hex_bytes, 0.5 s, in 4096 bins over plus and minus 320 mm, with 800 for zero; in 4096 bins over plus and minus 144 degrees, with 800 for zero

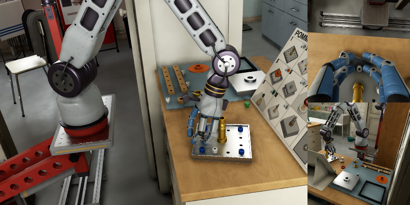R 75 557 764, -35 94 -6, -17 0 98, 19, tips 18 -18 147, 18 17 147, -18 18 147, -18 -18 147. Base. Camera 600, -5 48 87, 99 11 0

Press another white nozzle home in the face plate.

81B8057AF800800800DA380080D8008007F78008007F47FE80080A7FC800800800
